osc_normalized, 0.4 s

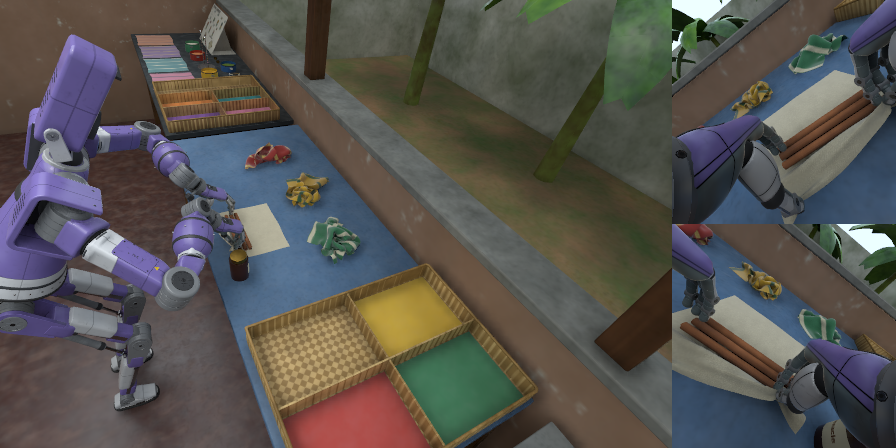R 498 -96 41, 1 0 -100, 100 -1 1, 0, tips 16 46 122, 24 54 125, 4 53 124, -12 49 122. L 496 80 40, 1 0 -100, -100 1 -1, 70, tips 15 -5 125, 21 -88 125, 4 -90 125, -12 -90 122. Base. Camera 285 -1080 1025, 41 63 -66, 88 -46 11

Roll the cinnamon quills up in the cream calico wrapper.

[-0.022, 0.001, -0.016, 0.000, -0.016, 0.000, 1.00, 0.000, 0.000, 0.000, 0.000, 0.000, 0.000, 0.000, 0.000, 0.000, 0.000, 0.000, 0.000, -0.026, 0.001, -0.014, 0.000, -0.007, 0.000, 0.12, 0.000, -0.068, 0.000, 0.000, 0.054, -0.001, 0.000, 0.088, 0.000, 0.000, 0.090, 0.000, 0.000, 0.000, 0.000]
